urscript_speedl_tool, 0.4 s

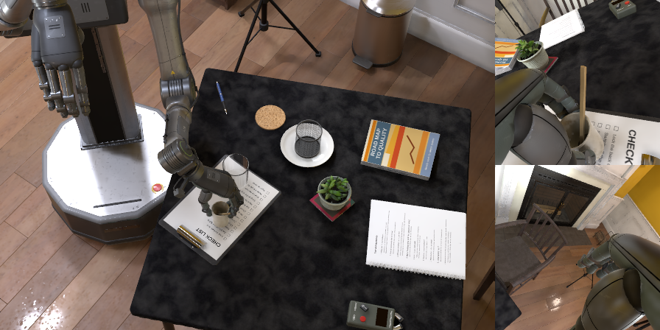R -337 1067 880, 0 100 0, 17 0 -99, 114, tips 18 -13 147, 25 124 148, 5 125 149, -15 125 145, -33 123 122. L -92 1789 987, 0 98 -17, -100 0 0, 43, tips 18 -25 148, 25 -86 150, 4 -86 149, -15 -79 145, -32 -81 130. Camera 2614, -1 84 54, 100 1 0

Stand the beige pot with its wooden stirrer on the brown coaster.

speedl(in_tool([0.000, 0.000, 0.000, 0.00, 0.00, 0.00]), a=5) # right
rq_move(0) # right
set_thumb([0.000, 0.000, 0.000]) # right
set_index([0.000, 0.000, 0.000]) # right
set_middle([0.000, 0.000, 0.000]) # right
set_ring([0.000, 0.000, 0.000]) # right
set_little([0.000, 0.000, 0.000]) # right
speedl(in_tool([0.004, -0.001, -0.022, 0.00, 0.00, 0.00]), a=5) # left
rq_move(191) # left
set_thumb([0.000, 0.000, 0.000]) # left
set_index([0.000, 0.000, 0.000]) # left
set_middle([0.000, 0.000, 0.000]) # left
set_ring([0.000, 0.000, 0.000]) # left
set_little([0.000, 0.000, 0.000]) # left
